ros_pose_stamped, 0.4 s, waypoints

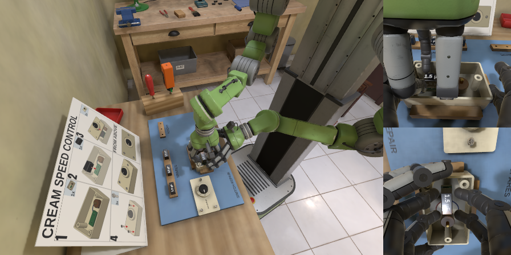R 453 -3 50, 0 0 -100, 96 -28 0, 20, tips 18 -18 147, 18 18 146, -18 18 147, -18 -18 146. L 436 -17 58, 89 -26 -37, -28 -96 0, 126, tips 19 74 146, 18 -74 147, -18 -70 146, -18 69 145. Base. Camera 669 302 655, -31 -56 -77, -86 50 -2
right_pose: {position: {x: 0.4533, y: -0.0031, z: 0.0503}, orientation: {x: 0.801, y: 0.599, z: 0.000, w: 0.002}}
right_gripper: {position: 0.0200}
right_thumb: {thumb_x: 0.0185, thumb_y: -0.0182, thumb_z: 0.1468}
right_index: {index_x: 0.0184, index_y: 0.0178, index_z: 0.1464}
right_middle: {middle_x: -0.0184, middle_y: 0.0180, middle_z: 0.1467}
right_ring: {ring_x: -0.0184, ring_y: -0.0179, ring_z: 0.1464}
left_pose: {position: {x: 0.4358, y: -0.0174, z: 0.0579}, orientation: {x: 0.821, y: -0.115, z: 0.554, w: 0.080}}
left_gripper: {position: 0.1261}
left_thumb: {thumb_x: 0.0185, thumb_y: 0.0742, thumb_z: 0.1463}
left_index: {index_x: 0.0184, index_y: -0.0740, index_z: 0.1468}
left_middle: {middle_x: -0.0184, middle_y: -0.0697, middle_z: 0.1457}
left_ring: {ring_x: -0.0184, ring_y: 0.0690, ring_z: 0.1446}
base: {forward: 0.0000, left: 0.0000, turn_left: 0.000}

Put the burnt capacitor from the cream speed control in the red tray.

right_pose: {position: {x: 0.4535, y: -0.0029, z: 0.0497}, orientation: {x: 0.801, y: 0.599, z: 0.000, w: 0.002}}
right_gripper: {position: 0.0098}
right_thumb: {thumb_x: 0.0185, thumb_y: -0.0132, thumb_z: 0.1468}
right_index: {index_x: 0.0184, index_y: 0.0127, index_z: 0.1464}
right_middle: {middle_x: -0.0184, middle_y: 0.0129, middle_z: 0.1467}
right_ring: {ring_x: -0.0184, ring_y: -0.0128, ring_z: 0.1464}
left_pose: {position: {x: 0.4360, y: -0.0175, z: 0.0580}, orientation: {x: 0.820, y: -0.115, z: 0.554, w: 0.080}}
left_thumb: {thumb_x: 0.0185, thumb_y: 0.0743, thumb_z: 0.1466}
left_index: {index_x: 0.0184, index_y: -0.0735, index_z: 0.1470}
left_middle: {middle_x: -0.0184, middle_y: -0.0679, middle_z: 0.1463}
left_ring: {ring_x: -0.0184, ring_y: 0.0670, ring_z: 0.1446}
base: {forward: 0.0001, left: 0.0000, turn_left: 0.000}
